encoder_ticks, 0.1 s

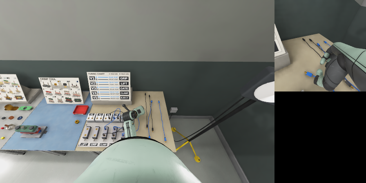R joints -11 -5 111 -31 -75 79, 565 4 83, 33 16 -93, 48 -88 2, 9, tips 22 37 129, 23 77 130, 8 52 89, -13 49 80. Torso joints 705. Base. Head 0 49. Camera 108 0 903, 66 0 -75, 0 -100 0
1923,1989,3309,1698,1195,2948,9,22,37,129,23,77,130,8,52,89,-13,49,80,705,0,0,2048,2049,2603

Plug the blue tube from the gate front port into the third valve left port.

1924,1981,3257,1692,1245,2987,9,22,36,129,23,77,131,8,52,89,-13,49,79,705,0,0,2048,2050,2603
